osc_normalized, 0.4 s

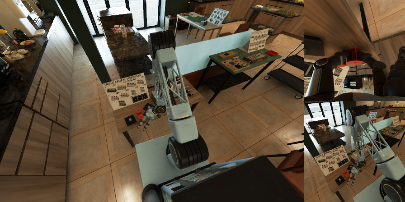R 486 120 26, 23 56 -80, -88 47 7, 23, tips 0 -30 176, 30 125 157, 0 16 178, -30 124 157. Base. Camera 10 181 937, 57 -18 -80, -30 -96 0

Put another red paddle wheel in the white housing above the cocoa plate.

[0.000, 0.000, 0.000, 0.000, 0.000, 0.000, 0.89, 0.000, 0.012, -0.005, 0.000, 0.000, 0.000, 0.000, -0.035, 0.001, 0.000, 0.000, 0.000, 0.000, 0.000, 0.000]
